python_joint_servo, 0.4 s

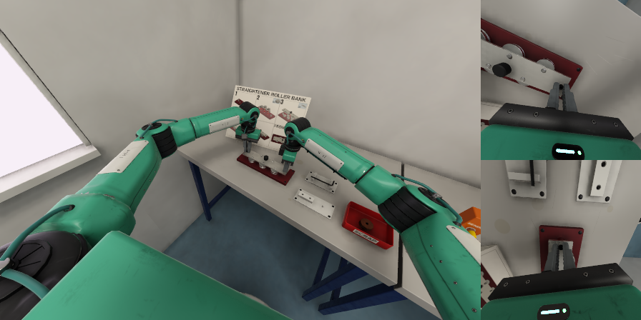R joints 74 6 -75 65 -110 95 148, 682 27 55, 0 1 -100, -100 2 0, 9. L joints 78 30 -80 67 -102 89 -145, 739 235 57, 1 0 -100, 2 100 0, 8. Torso joints 644. Base. Camera 135 32 580, 68 27 -68, 37 -93 0
right.servo_j([1.292, 0.103, -1.301, 1.140, -1.923, 1.657, 2.579])
right.gripper.move(0.009)
left.servo_j([1.368, 0.523, -1.400, 1.161, -1.772, 1.555, -2.534])
left.gripper.move(0.008)
torso.move(0.644)
base.move(0.000, 0.000, 0.000)

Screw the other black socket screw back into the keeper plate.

right.servo_j([1.317, 0.110, -1.344, 1.139, -1.883, 1.630, 2.068])
right.gripper.move(0.024)
left.servo_j([1.354, 0.520, -1.376, 1.160, -1.790, 1.571, -2.011])
left.gripper.move(0.023)
